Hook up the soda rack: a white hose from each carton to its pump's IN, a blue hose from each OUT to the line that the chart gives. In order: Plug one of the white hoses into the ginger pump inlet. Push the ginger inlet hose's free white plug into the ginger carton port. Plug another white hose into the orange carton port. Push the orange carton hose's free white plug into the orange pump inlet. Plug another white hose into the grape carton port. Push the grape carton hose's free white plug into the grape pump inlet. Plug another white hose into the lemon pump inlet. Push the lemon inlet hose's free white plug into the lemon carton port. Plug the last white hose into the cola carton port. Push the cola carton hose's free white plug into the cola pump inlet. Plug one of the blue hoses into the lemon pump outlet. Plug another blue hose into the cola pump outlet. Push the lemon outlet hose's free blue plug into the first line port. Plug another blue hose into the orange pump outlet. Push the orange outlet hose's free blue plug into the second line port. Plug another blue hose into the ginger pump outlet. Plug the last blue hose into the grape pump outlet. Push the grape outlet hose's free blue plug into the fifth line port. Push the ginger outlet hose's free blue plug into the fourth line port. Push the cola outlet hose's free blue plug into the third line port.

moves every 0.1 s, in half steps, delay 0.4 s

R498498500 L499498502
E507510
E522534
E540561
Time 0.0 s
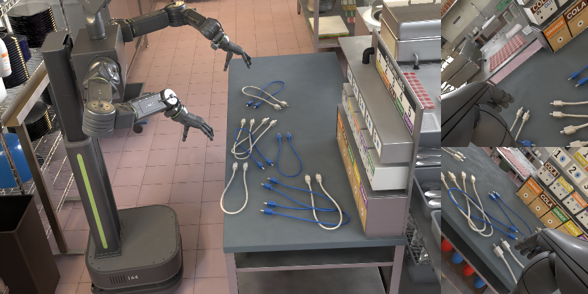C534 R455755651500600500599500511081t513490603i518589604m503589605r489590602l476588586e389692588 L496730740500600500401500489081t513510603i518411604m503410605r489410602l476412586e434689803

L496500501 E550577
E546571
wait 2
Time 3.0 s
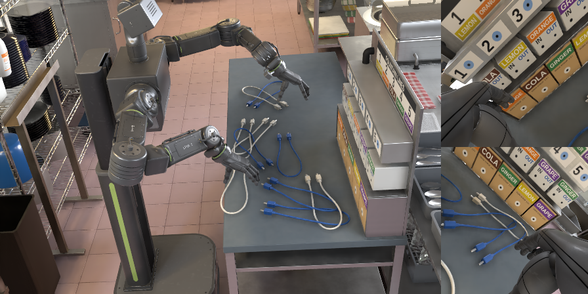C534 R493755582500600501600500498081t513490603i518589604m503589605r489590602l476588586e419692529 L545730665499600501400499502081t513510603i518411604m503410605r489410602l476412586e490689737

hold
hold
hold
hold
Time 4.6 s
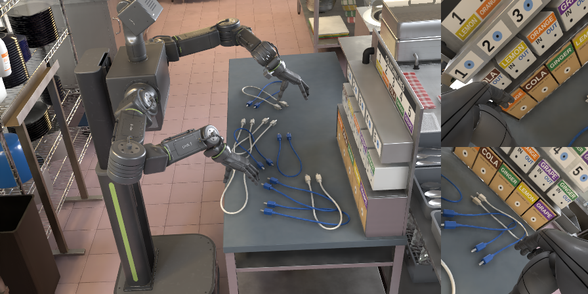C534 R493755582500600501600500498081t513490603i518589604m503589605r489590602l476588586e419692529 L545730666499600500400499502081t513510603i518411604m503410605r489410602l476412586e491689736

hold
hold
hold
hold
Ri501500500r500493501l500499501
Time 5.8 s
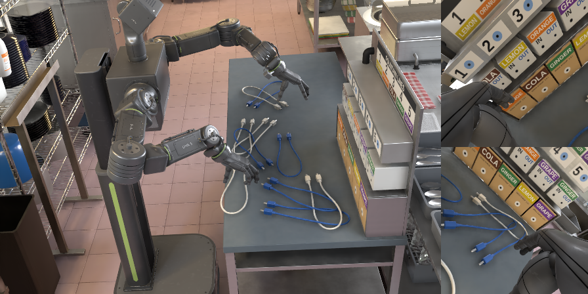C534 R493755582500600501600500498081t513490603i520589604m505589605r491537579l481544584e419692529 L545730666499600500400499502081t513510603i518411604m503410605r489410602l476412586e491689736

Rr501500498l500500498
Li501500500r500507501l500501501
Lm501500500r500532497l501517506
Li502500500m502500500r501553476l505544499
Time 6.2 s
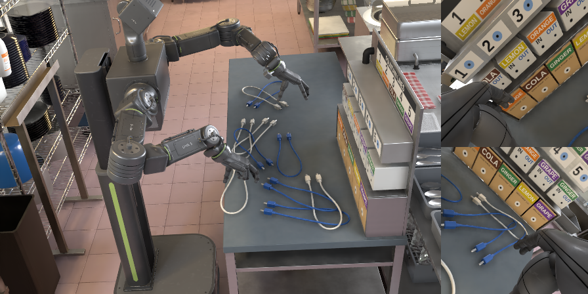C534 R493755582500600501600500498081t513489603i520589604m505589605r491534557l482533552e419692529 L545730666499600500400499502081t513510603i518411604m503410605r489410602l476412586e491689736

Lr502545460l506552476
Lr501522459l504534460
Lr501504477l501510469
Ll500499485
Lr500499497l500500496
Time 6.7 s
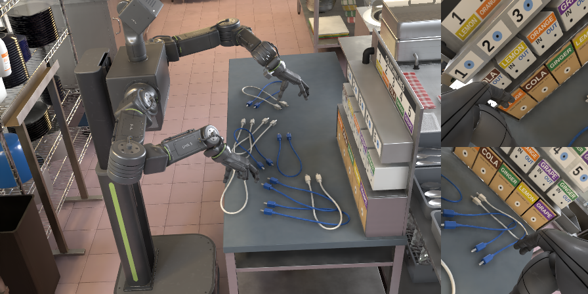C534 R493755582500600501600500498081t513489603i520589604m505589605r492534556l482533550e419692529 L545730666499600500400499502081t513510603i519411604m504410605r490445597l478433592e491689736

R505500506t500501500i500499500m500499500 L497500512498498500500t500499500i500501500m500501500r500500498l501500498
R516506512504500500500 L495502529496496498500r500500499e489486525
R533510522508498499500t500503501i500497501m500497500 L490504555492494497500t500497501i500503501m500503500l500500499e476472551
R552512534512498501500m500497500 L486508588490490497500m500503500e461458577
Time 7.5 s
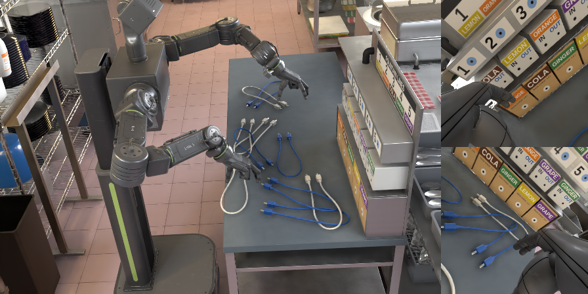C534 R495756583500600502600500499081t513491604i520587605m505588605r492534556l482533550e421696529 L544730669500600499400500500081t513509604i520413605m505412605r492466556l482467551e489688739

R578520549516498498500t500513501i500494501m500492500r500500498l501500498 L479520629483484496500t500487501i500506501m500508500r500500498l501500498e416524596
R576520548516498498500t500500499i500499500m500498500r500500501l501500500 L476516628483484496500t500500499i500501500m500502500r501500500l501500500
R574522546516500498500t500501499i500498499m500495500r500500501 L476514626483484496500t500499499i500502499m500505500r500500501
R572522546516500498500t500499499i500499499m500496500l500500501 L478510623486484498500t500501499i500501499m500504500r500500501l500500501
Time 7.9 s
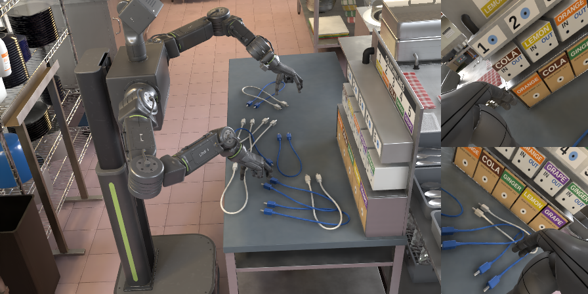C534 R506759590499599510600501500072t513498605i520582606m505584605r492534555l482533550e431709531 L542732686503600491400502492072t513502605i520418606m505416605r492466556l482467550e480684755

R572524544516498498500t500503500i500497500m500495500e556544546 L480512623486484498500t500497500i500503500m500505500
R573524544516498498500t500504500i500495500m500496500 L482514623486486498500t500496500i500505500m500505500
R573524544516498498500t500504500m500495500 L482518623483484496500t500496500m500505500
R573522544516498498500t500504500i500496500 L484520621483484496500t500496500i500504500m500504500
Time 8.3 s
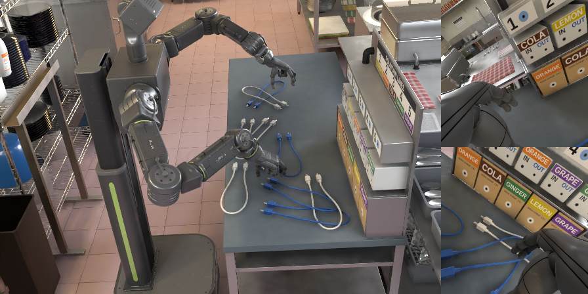C534 R519763598499598519600501501065t513502605i520580606m505579605r492534555l483533550e441721537 L539735706506598482401503483065t513498605i520420606m505421605r492466555l483467550e466688771

R573520544516500498500t500504500i500496500m500495500 L486520620483484496500t500496500i500505500m500505500
R575518544516500498500t500504500i500496500m500496500 L486518622485484496500t500496500
R575518544516500498500t500504500i500496500m500495500 L484518623485484496500t500496500i500504500m500505500
R575520542516498498500t500504500i500495500m500496500 L480518623485484496500t500496500i500505500
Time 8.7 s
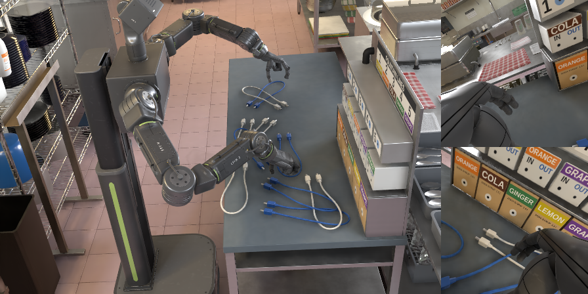C534 R531766605498596528600501502056t513506605i520574605m505573605r492534556l482533550e450728544 L536738725510596474403503475055t513495605i520426605m505427605r492466556l482467550e451692780

R575522542516498498500t500504500i500495500m500495500 L478518623485484496500t500496500i500505500m500505500
R575520544516498498500t500504500i500495500 L478516621485484496500t500496500i500505500
R571520542516500498500t500504500i500495500m500496500 L479514617485484496500t500496500i500505500m500505500
R567520539514500498500t500504500i500495500 L482512609485486496500t500496500i500505500m500503500
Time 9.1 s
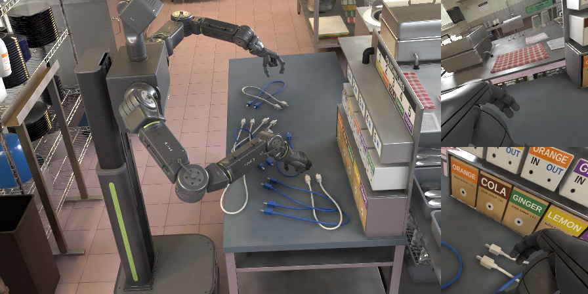C534 R543770613498593536600501503046t513510605i520570605m505567605r492534556l482533550e458733553 L535741745514593467406502466046t513490605i520430605m505433605r492466556l482467550e438695785

R556520532512500499500t500504500i500496500m500497500 L485510594488488497500t500496500i500504500m500503500
R543516523510500499500t500508499i500496499m500496499r500500499l500500499 L486508574492490497500t500492499i500504499m500504499r500500499l500500499
R528510515t501518495i499491498m500491497r500500497l500500498 L490504550t501483496i499509498m500509497r500500498l500500498
Rt500502500i500498500m500499500r499500500l501500500 L491500527498496498500t500498500i500501500m500501500r499500500l501500500
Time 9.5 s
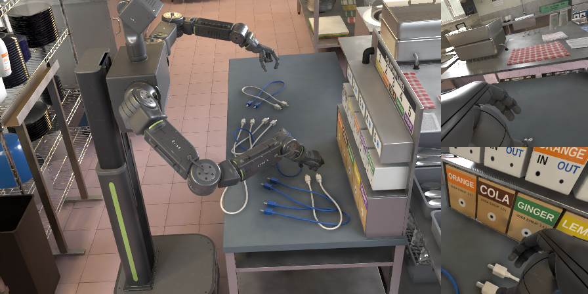C534 R555773620497590544600501505036t513515605i520564606m505562605r492534556l482533550e467736563 L532744764519590460409501458035t513485605i520437605m505438605r492466556l482467550e428696787

Rt500495501i501502501m500503501r500500501l500500501 Lt500505501i501497501m500497501r500500501l500500501
hold
L498498498
Ri500501500
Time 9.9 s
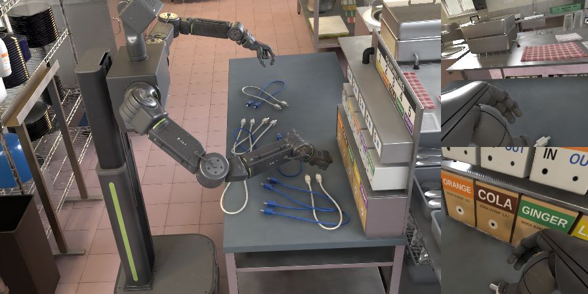C534 R563776625497587550600501506019t513525603i519557605m505557604r492534554l482533549e472736572 L530745777523587456412500453020t513476604i519443605m505444604r492466555l482467549e424696787

hold
hold
hold
R498498496 L497496494
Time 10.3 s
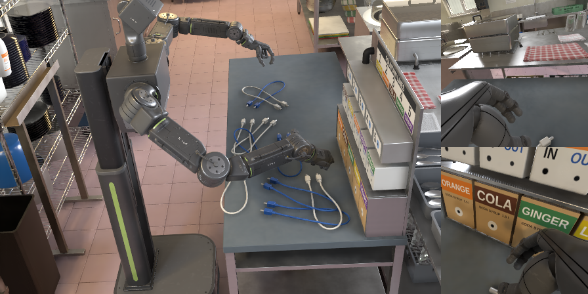C534 R564776626497587550600500505027t513520604i520559605m505559605r492534555l482533550e472736572 L530745779524586456412500453027t513480605i520441605m505441605r492466556l482467550e424696787

hold
R498498496
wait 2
R496508498
R496520498i500499500
R496538498t500505499i500497499m500498499l500500499
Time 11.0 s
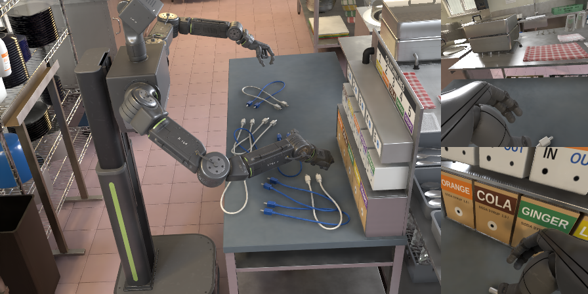C534 R564776625497587550600500505027t513520604i520559605m505559605r492534555l482533550e472736572 L529745778524587456412500453027t513481605i520441605m505441605r492466556l482467550e424696787

R498550500502500498500t500501500i500499500m500499500l501500500
R498552498t500504500i500498500m500498500
R496550498t500499501i500500501m500500501
R496540496
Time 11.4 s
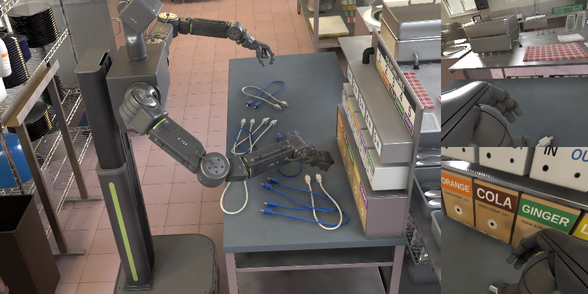C534 R563778625497587550600500505026t513520604i520559605m505559605r492534555l482533550e472737573 L529745778524587456412500453027t513481605i520441605m505441605r492466556l482467550e424696787

R496530496i500501500
R496518498t500499500
R498508498
hold
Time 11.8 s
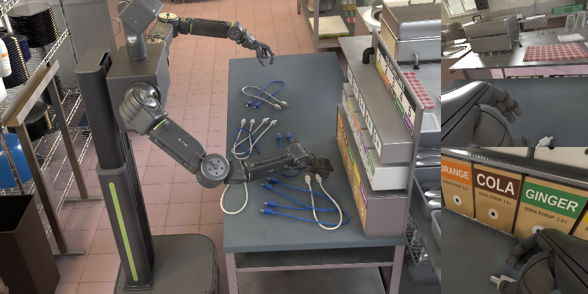C534 R563786625498586550600499505023t513522605i520557606m505558605r492534555l483533550e471739575 L530745778524587456412500453027t513481605i520441605m505441605r492466556l482467550e424696787

hold
hold
R498500498
R498502496
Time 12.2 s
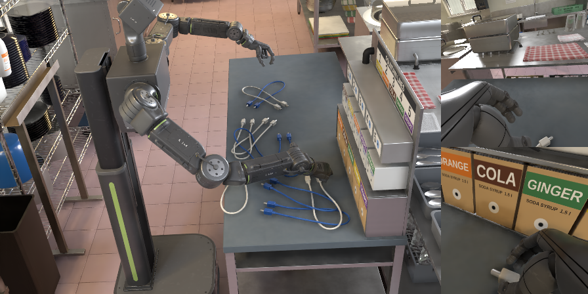C534 R563789625498586550600499505024t513521605i520558605m505558605r492534555l483533550e471741576 L530745778524587456412500453027t513481605i520441605m505441605r492466556l482467550e424696787

R498504496500498500500
hold
R498502496
R498502496
R498504496
R498504498
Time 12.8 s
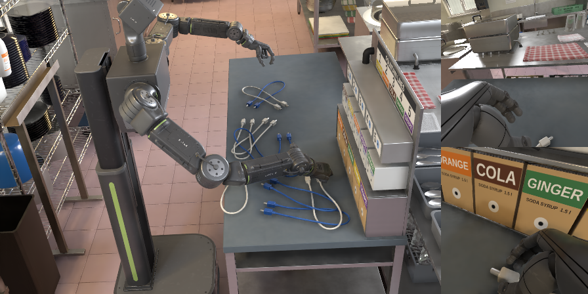C534 R563790625498586550600499506025t513521605i520558605m505558605r492534555l483533550e471741576 L529745778524587456412500453027t513481605i520441605m505441605r492466556l482467550e424696787

R498504498
R498504498
R498504498
R498504498
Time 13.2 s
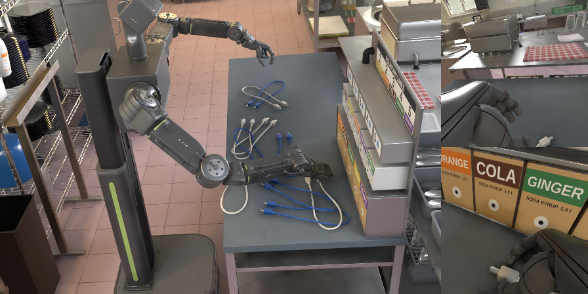C534 R563790625498586550600499506025t513521605i520558605m505558605r492534555l483533550e471741577 L530745778524587456412500453027t513481605i520441605m505441605r492466556l482467550e424696787

R500504498
R500504498
R498504498
R498498498
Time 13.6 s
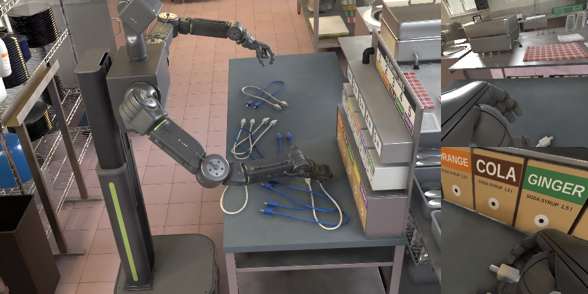C534 R563791625498586550600499506025t513521605i520558605m505558605r492534555l483533550e471741577 L530745778524587456412500453027t513481605i520441605m505441605r492466556l482467550e424696787

hold
hold
hold
hold
hold
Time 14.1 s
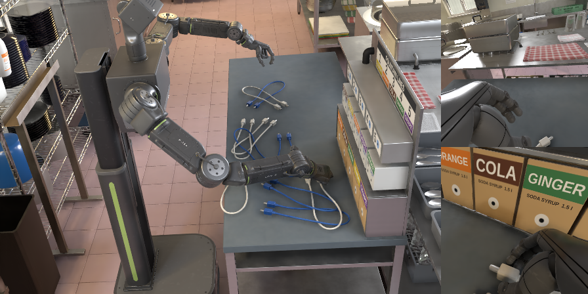C534 R563792625498586550600499506024t513521605i520558605m505558605r492534555l483533550e471741577 L529745778524587456412500453027t513481605i520441605m505441605r492466556l482467550e424696787

Rt500502500i500499500m500499500
Rt500506500i500494500m500495500
hold
Rt500506500i500494500m500495500
Rt500505500i500494500m500495500
Rt500502499i500498499m500499499
Rt502519493i498491496m500492496r500500499l500500499
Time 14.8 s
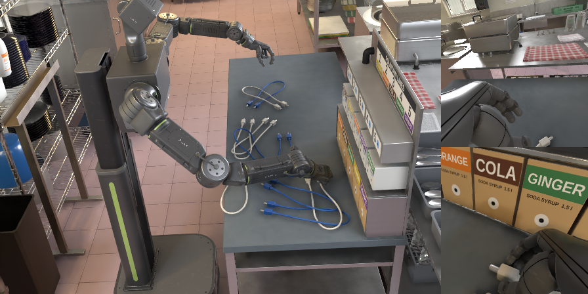C534 R563791625498586550600499506021t513523605i520556606m505556605r492534555l483533550e471741577 L530745778524587456412500453027t513481605i520441605m505441605r492466556l482467550e424696787

Rt504534483i497484493m499485492r500500497l500500498
Rt506541475i496479490m499481489
Rt505533483i497483493m499484492l500500498
Rt504529486i497485494m500486493r500500498l500500498
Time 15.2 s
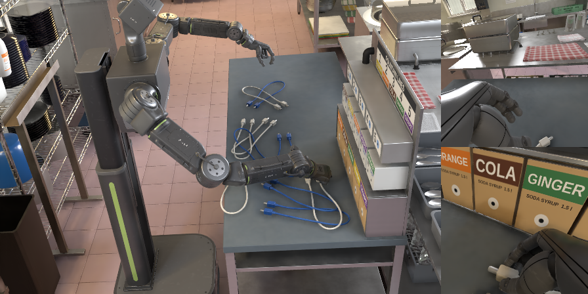C534 R563791625498586550600499506014t513525605i521552606m505553606r492534555l483533550e471741577 L529745778524587456412500453027t513481605i520441605m505441605r492466556l482467550e424696787

Rr500500498
Rr500500498l500500498
hold
Rr500500498l500501498
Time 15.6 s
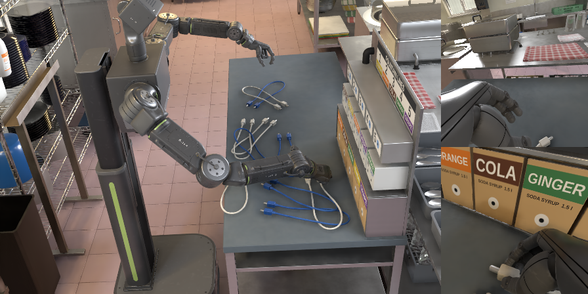C534 R563792625498586550600499506011t512528604i521551605m504552605r492534553l482533548e471741577 L530745778524587456412500453027t513481605i520441605m505441605r492466556l482467550e424696787

hold
R498490498
R498474498m499486494r499501498l500501498
R500452496
R500430496500504502500
R499422488502508504500
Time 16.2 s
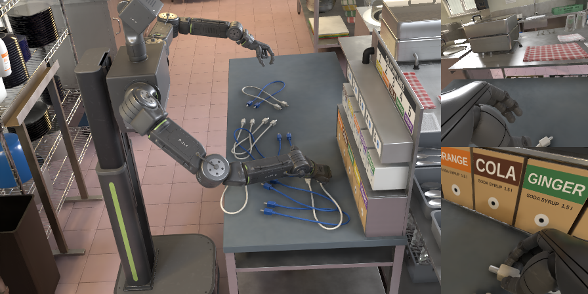C534 R563791625498586550600499506011t512528604i521551605m505552605r492534549l482534544e471741577 L530745778524587456412500453027t513481605i520441605m505441605r492466556l482467550e424696787

R496422480505514506500t505531484i496483493m499485492r500501499
R495434470507522505500t506534481i496481492m499483491
R492446463507530507500t507537478i496479491m499481490r500501500
R491460457507536509500t507538476i496478490m500481489r500501500
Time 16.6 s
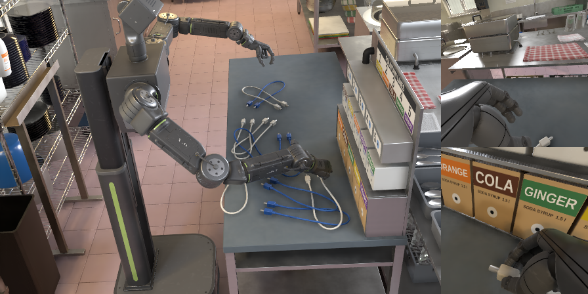C534 R563783624498586550600500504011t512528604i521551605m505552605r491535547l482535543e471739574 L530745778524587456412500453027t513481605i520441605m505441605r492466556l482467550e424696787

R493468455509538509500
R495472454509540511500t506535480i495480491m499482491
R495474454511540511500t504528486i497483493m501487494
R495472452511540511500
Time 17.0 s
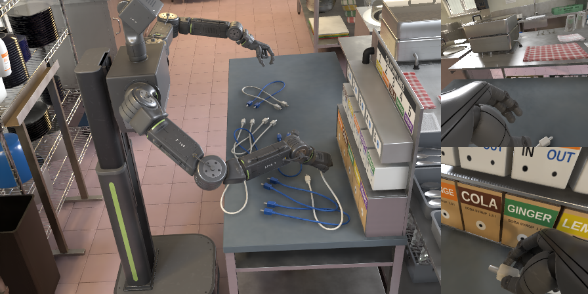C534 R563774620501585553600503492010t513528604i522551605m506552605r491535547l482535543e470737570 L530745778524587456412500453027t513481605i520441605m505441605r492466556l482467550e424696787

R495472452509540511500
R492470451509540511500
R492472451509542511500
R492470451509542511500e494490483
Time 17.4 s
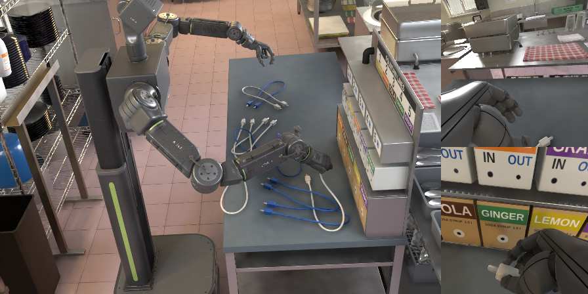C534 R562769613508582556595510471010t513528604i521551606m504551605r492536547l482535543e467737566 L529745778524587456412500453027t513481605i520441605m505441605r492466556l482467550e424696787

R493470453509542511500
R495470452509540511500
R495472452509540509500
R493474453509540511500t503527487
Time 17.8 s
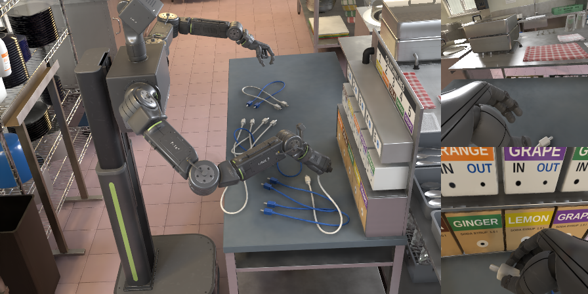C534 R562765606516580558586518452010t513529604i518552606m504551605r492536547l482535543e465736563 L530745778524587456412500453027t513481605i520441605m505441605r492466556l482467550e424696787

R491474453509540511500e501484488
R491472453509540511500e502474484
R493472453509540511500e504466479
R492472451509542511500e505460477
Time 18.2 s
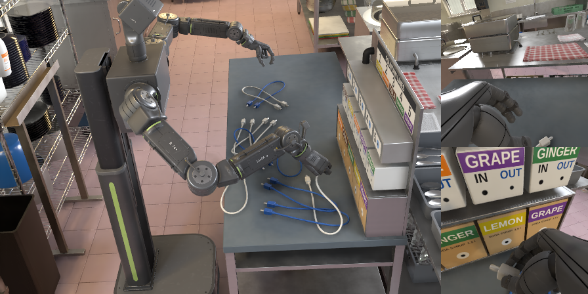C534 R562760599525578557572525435010t513529604i518552606m504551605r492536547l482535543e464735560 L530745778524587456412500453027t513481605i520441605m505441605r492466556l482467550e424696787

R494472450509542511500e507458477
R498470450509542511500t502527487e510456481
R502470451509540511500e517456488
R515472454509540511500e524456499
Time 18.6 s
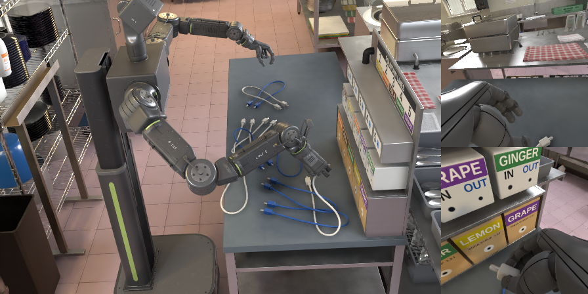C534 R561756591533577555554533422010t513529604i518552606m504551605r492536547l482535543e464732558 L530745778524587456412500453027t513481605i520441605m505441605r492466556l482467550e424696787

R527474459509540511500e535454510
R544474461509542511500e547450525
R558476463509542511500e559448542
R562478465509540509500t503531484i499480491m501486493
